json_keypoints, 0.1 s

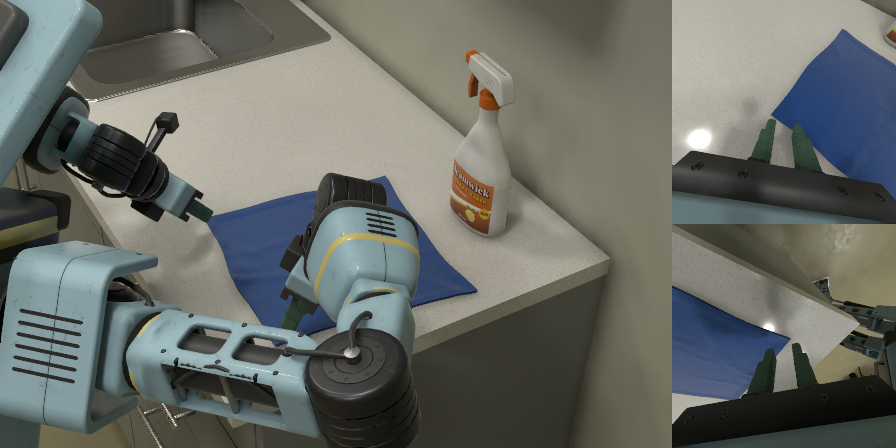R 299 -411 62, 4 34 -94, -99 12 0, 24. L 486 -202 53, 58 -28 -76, -45 -89 0, 24. Camera -677 -712 1007, 76 19 -61, 26 -97 1
{"right": {"points": [293.5, -451.3, 175.2, 320.4, -413.5, 62.4, 277.1, -408.4, 62.2]}, "left": {"points": [416.5, -167.6, 144.5, 476.3, -221.4, 52.8, 495.9, -182.1, 53.0]}}

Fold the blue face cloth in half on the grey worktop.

{"right": {"points": [295.6, -438.0, 155.2, 322.8, -400.4, 42.4, 279.5, -394.9, 42.2]}, "left": {"points": [436.5, -168.9, 131.5, 495.8, -223.3, 39.8, 515.8, -184.1, 40.0]}}
